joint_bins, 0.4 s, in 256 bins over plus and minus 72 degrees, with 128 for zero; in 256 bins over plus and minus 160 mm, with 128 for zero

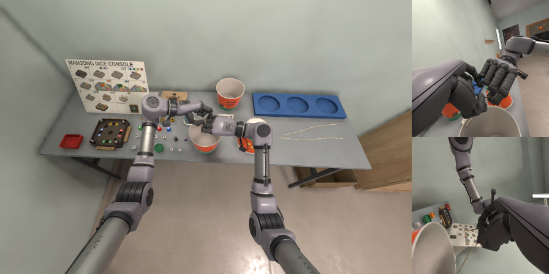R joints 23 -5 93 77 -80 -99, 576 7 1028, 52 67 -53, -32 72 61, 0, tips 14 43 108, 21 49 110, 5 45 62, -12 43 55, -28 40 51. L joints 40 0 57 -111 83 124, 593 -2 1049, -15 -60 -79, -45 75 -48, 5, tips 16 -32 108, 22 -60 110, 5 -44 74, -11 -40 66, -27 -38 60. Torso joints 502. Base. Head 0 62. Camera 224 0 1596, 47 0 -88, 0 -100 0

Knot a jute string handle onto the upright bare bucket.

133 128 125 122 121 137 0 128 128 128 128 128 128 128 128 128 128 128 128 128 128 128 125 132 139 129 132 110 12 128 128 128 128 128 128 128 128 128 128 128 128 128 128 128 128 128 128 128 128 128
